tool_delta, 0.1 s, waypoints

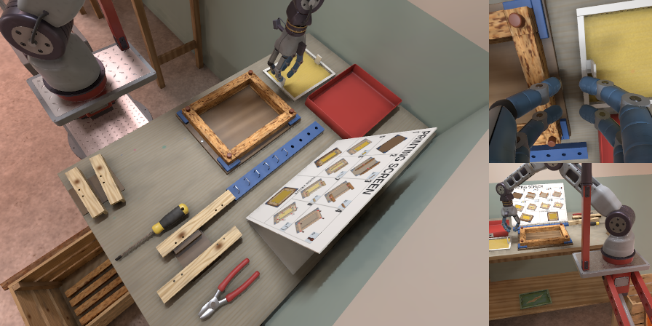R 187 590 628, -1 100 -4, 83 3 56, 20, tips 19 -18 146, 18 18 147, -18 18 146, -18 -18 147. Base. Camera 1505, 9 90 43, 100 -10 0

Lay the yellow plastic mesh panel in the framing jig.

R498531517498502494501t500500500i500501500m500500500r500500500 B500500500
